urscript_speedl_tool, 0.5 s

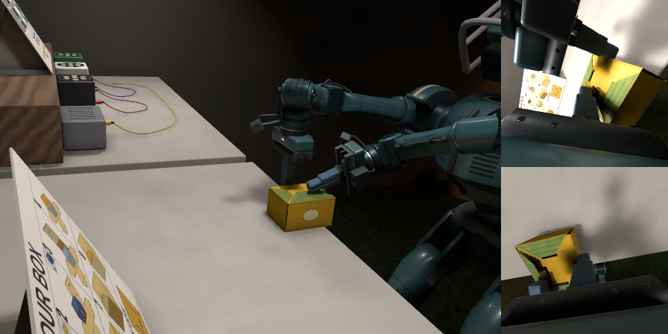R 119 405 977, 0 100 0, -41 0 91, 0. L 169 381 913, -87 37 -32, 29 92 27, 0. Base. Camera 474, 3 36 93, 100 -9 0

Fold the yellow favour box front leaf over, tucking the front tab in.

speedl(in_tool([0.000, 0.000, 0.000, 0.00, 0.00, 0.00]), a=5) # right
rq_move(255) # right
speedl(in_tool([-0.003, 0.001, 0.001, -0.01, -0.01, 0.03]), a=5) # left
rq_move(255) # left
set_base([0.000, 0.000, 0.000])
